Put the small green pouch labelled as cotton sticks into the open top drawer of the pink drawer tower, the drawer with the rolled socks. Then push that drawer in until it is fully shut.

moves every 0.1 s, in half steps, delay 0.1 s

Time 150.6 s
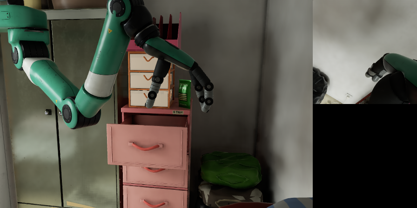C510 R513528412500600500599500484119t521487652i530630654m506630655

hold
R506502510500498500500t500506501i500494501m500494500
R518504527501496497500t500511501i500489501m500488500
R533506548501494495500t500511501i500488500m500488500
R544508567503492494500t500512500i500489500m500488500
R550510582503488494500t500512500i500489500m500488500
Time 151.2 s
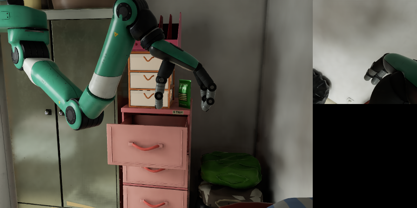C510 R518529420502600501599498487099t521498653i530616655m506618654

R553510587502488492500t500512500i500488500m500488500
R556510588504488491500t500511500i500489500m500488500
R554508589505488493500t500509500i500496500m500498500
R551508591505488493500t500499500i500499500m500499500
R550506594503486494500t500501500i500498500m500498500
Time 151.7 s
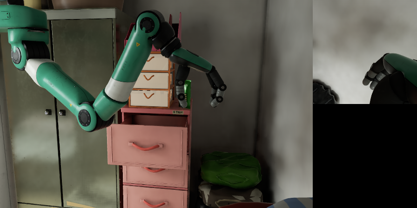C510 R533531445509600505600491498068t521515653i530602655m506604655

R548506595504486495500t500509499i500492499m500495499
R545504594504488495500t500502500i500498500m500498500
R544502595504488495500t500507500i500496500m500497500
R543502598504486495500t500496500i500503500m500500501
R538502598505486497500t500497500
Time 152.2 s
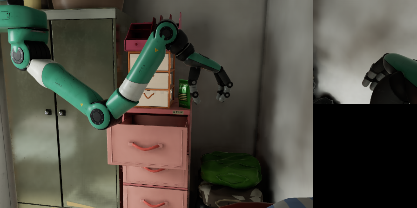C510 R546533472512599509599487511059t521519653i530597654m506600654

R534498598503488498500i500503500m500501500
R534496598503486498500
R533494601504486500500
R531494600504486500500
R529494601503486498500
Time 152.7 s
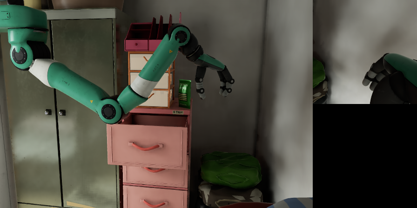C510 R555532500511598514596486523064t521516653i530600654m506600655

R526496601504488500500
R525496603504488500500
R524494604504486500500
R520494602503484501500
R518496603503484501500
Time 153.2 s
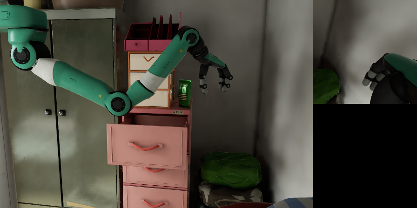C510 R562531528508598518593486535064t521516653i530600654m506600655

R516496607504486500500
R511498607504486500500
R507498603504484500500
R498498603504484502500
R489500604504482502500
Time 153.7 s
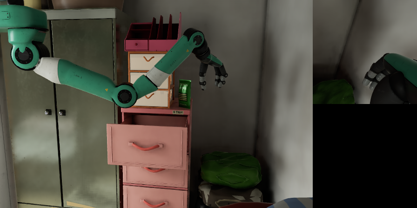C510 R565530558503598522586486548064t521516653i530600654m506600655

R476502597504482500500
R464506581504484500500
R461508560503486501500
R469506539503490501500
R480504521
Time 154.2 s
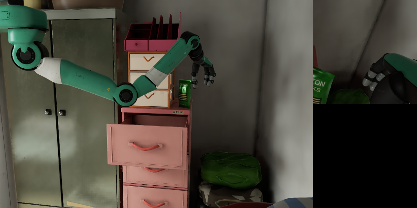C510 R556531580499597524578486560064t521516653i530600654m506600655

hold
R498500501
hold
hold
R512496505501498502500
R529488513501494502500
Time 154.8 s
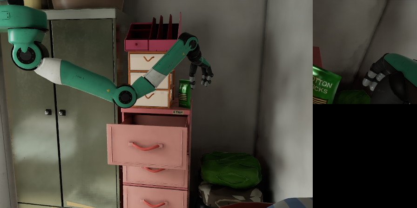C510 R554532582498597525578485561064t521516653i530600654m506600655

R532486523500494500500
R524490530500492500500
R500502535500492500500
R468516537501494497500
R444528542
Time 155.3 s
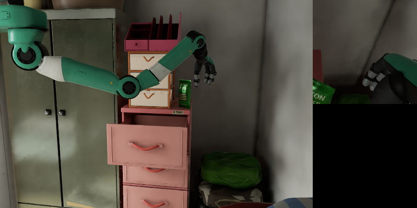C510 R560530588495597525574487566064t521516653i530600654m506600655

R429534548502498499500
R431532552
R442528552
R461520544
R474514536
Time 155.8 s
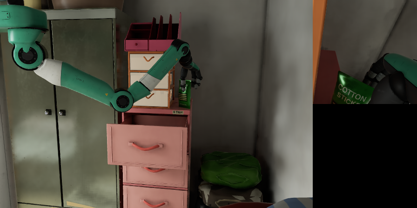C510 R543538601497597526573485567064t521516653i530600654m506600655

R486506520
R493502508
R498500501
hold
Rt500501500i500499500m500499500
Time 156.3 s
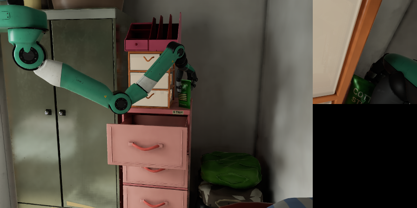C510 R539540607496597526572485567064t521516653i530600654m506600655

Rt500507500i500494500m500494500
Rt500512500i500488500m500488500
Rt500512500i500488500m500488500
Rt500510500i500488500m500488500
Rt500509500i500488500m500488500
Rt501505499i500496499m500499499
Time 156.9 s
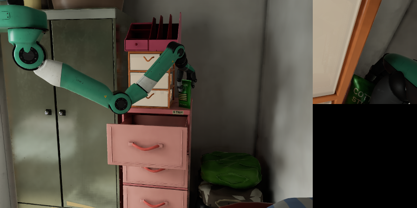C510 R539540607496597526572485567040t521527653i530588655m506587655

Rt502519495i500490497m500497498
Rt503532490i500484494m500494496
Rt503532490i500481494m500491497
Rt503533490i499477493m500487496
Rt504530490
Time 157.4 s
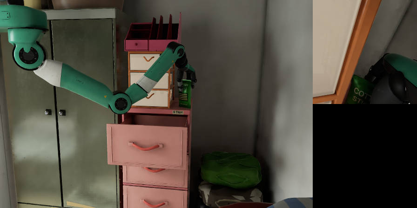C510 R539540607496597526572485567031t521533652i530584654m506585654

Rt504530490i499478493m501488496
Ri500480494m501490497
R499494498
R500486496
R498478485500498500500
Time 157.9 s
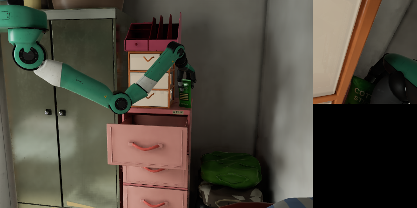C510 R539540606496597526572485567023t520536652i530579653m506580653

R493476467502498499500t505530490i499480494m500489497
R485476446503498498500
R479478429504498500500
R473482414504496500500t505528490
R467488408503496498500t505526492i500483494m501491497
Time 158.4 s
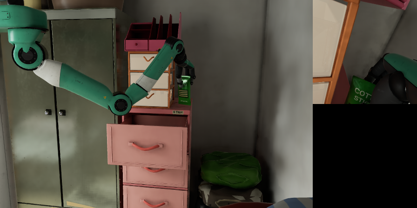C510 R536534595497596528571483568021t520537652i530578654m506579654

R462500415t505524493i500484495m501492497
R462512427500498500500t504522493i499485495
R469518446500498500500t504521493i499486495m500493497
R477518465500498500500t504520494i499487496
R485514483m500494498
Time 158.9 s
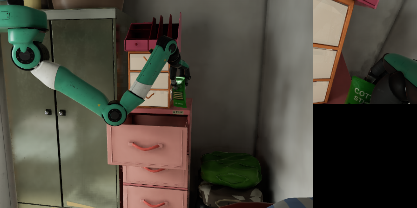C510 R527534574499595530570479569022t521537652i530578654m506579654

hold
hold
R499500498498498501500
R491514492
R480530482501498497500
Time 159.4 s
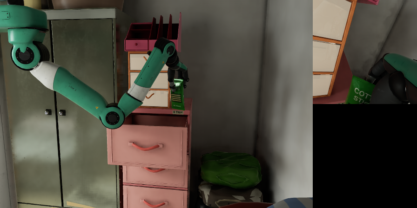C510 R525536572498595530569480570022t521536652i529579654m506579654

R468550472502494496500
R459568466502492496500
R456578461501492497500
R458582460501490497500
R470588460501486497500
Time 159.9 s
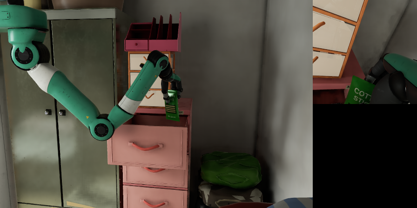C510 R516551564500595531564476573022t521536652i529579654m506579654

R483592463497482499500
R499582482493476504500
R508566502489472509500
R512554521485472511500
R510550529485474514500
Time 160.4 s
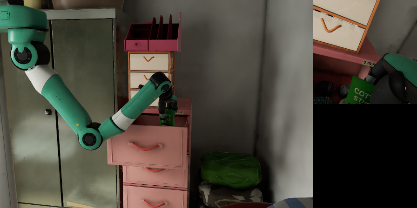C510 R512574558493596526549480585022t521536652i529579654m506579654

R505558529486478513500
R503568521491486508500
R503564512495494503500
R502554503
R500540500
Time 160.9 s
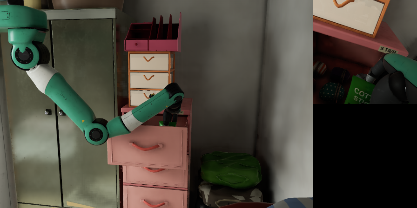C510 R513591563480597514535493593022t521536652i529579654m506579654

R500528500
R500514500
hold
hold
Rt501511498i500493498m500497499
R500500500t499500500i500499500m500499500
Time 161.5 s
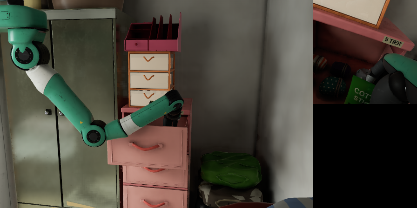C510 R513597563481597514535493593022t522536652i529579654m506579654

Rt500499500i500501500m500501500
R500498500t500499500i500502500m500502500
Rt500499500i500502500m500503500
R500496500t500498500i500503500m500503500
R500492500t500491500i500509500m500509500
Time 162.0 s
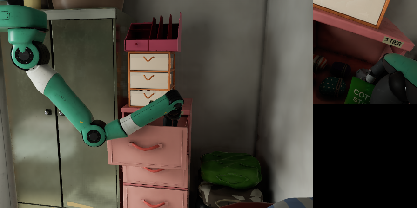C510 R513597563481597514535493593028t521533653i530581654m506581654

R503484501t500487500i500514500m500514500
R504464500t500488500i500513500m500513500
R505446497503504501500
R501434490510512501500
R499428482515522503500
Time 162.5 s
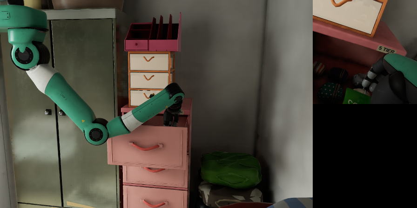C510 R514588563481597516538492592057t521519653i530597654m506597654

R491432473517528506500
R485440467519530510500
R476446459520530511500
R468450449520530514500
R462458439519528517500
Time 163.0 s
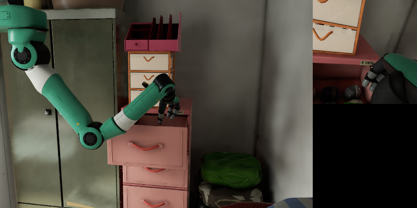C510 R510570555482591538562481576058t521519653i530597654m506597654

R460470431518528519500
R458482427518528519500
R455496427518528519500
R452510426518528519500
R452522429518526519500
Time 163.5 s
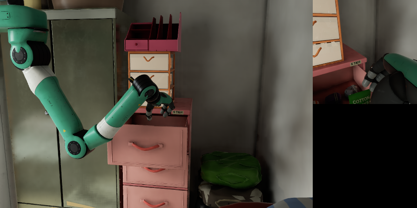C510 R499564536482580558583481553058t521519653i530597654m506597654

R452534438519526521500
R455544447519526521500
R458554464519526521500
R460560484518524519500
R463562501517522518500
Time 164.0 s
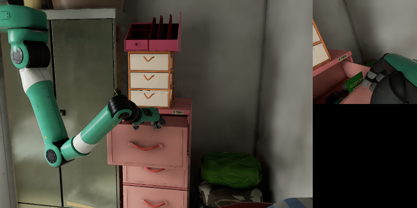C510 R487574523485564576596490527058t521519653i530597654m506597654

R469558511515520517500
R479546515513514514500
R488530512508510509500
R494516506
hold
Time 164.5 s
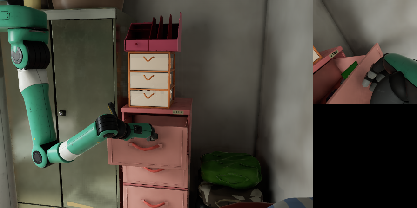C510 R481586526490553584599500512058t521519653i530597654m506597654

R500500500500500500500
hold
R501500502
R502500515
R504498528
R506498538
R508500546
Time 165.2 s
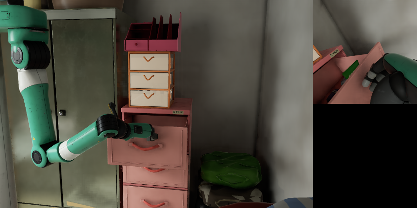C510 R481586529490553584599500512058t521519653i530597654m506597654

R510500566
R513500585
R515502598
R516502604i501501501
R517500608
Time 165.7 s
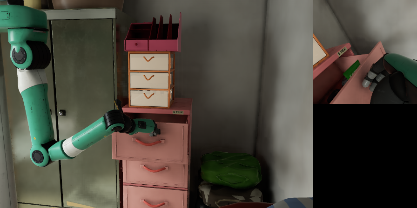C510 R484586549490553584599500512058t521519653i529596654m506597654

R517498608
R516498604
R516498595
R513500578
R512500560
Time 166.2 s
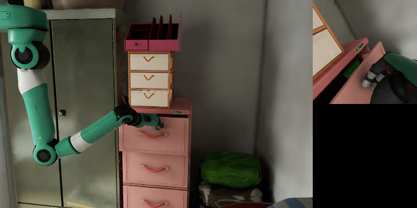C510 R489586577489554584599501512058t521519653i530597655m506597654

R508500546
R507498535
R504498528i501501499
R503500521
R501500513i501502500
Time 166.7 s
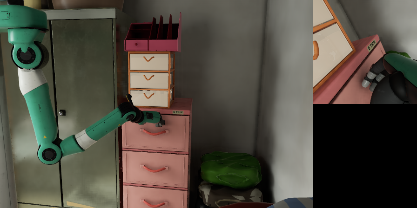C510 R491586589490553584599500512057t521519653i530596655m506597654

Ri501504501
Ri502505501
hold
R497500506t500498500i502509501m500503500
R495498491t500492500i503516501m500508500
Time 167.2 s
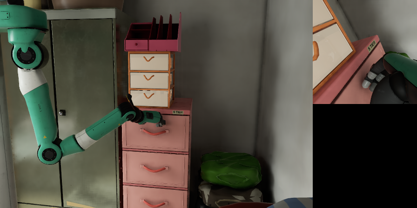C510 R491586589491553584599500510057t521519653i529594654m506597654

R492496470t500489500i503521500m500511500
R489492442i502516499
R486488420i499502500
R486488416i498495500
R487488422
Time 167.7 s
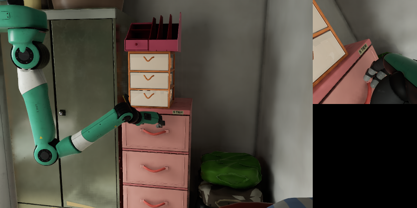C510 R489584575491553584599500511083t521508653i531613654m506608654

R490492439i499497500
R494494457
R497496479
R499498494
hold
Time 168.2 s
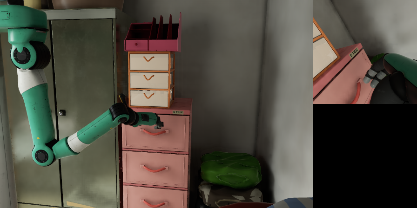C510 R487582564490553584599500512081t521507653i530609654m506609654

hold
hold
hold
hold
hold
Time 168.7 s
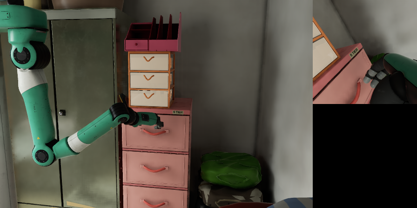C510 R487582563490553584599500512081t521507653i530609654m506609654

hold
hold
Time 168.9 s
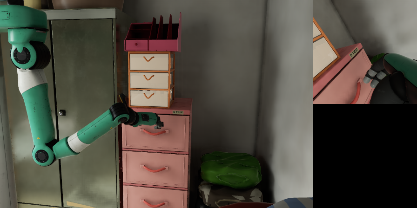C510 R487582563490553584599500512081t521507653i530609654m506609654

hold
hold
hold
hold
hold
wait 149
done
